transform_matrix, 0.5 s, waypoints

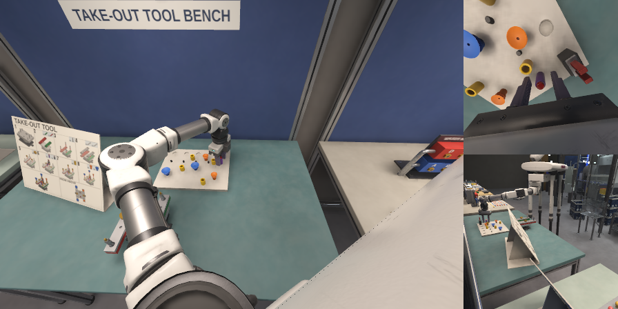R 764 -274 38, 0 0 -100, 54 -84 0, 40. Base. Camera 241 -40 628, 62 -35 -70, -49 -87 0
matrix: 0.839 0.544 0.005 0.764 0.544 -0.839 0.000 -0.274 0.004 0.003 -1.000 0.038; gripper: 0.040
base: 0.000 0.000 0.000

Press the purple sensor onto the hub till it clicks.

matrix: 0.845 0.535 0.004 0.764 0.535 -0.845 0.000 -0.274 0.004 0.002 -1.000 0.038; gripper: 0.000
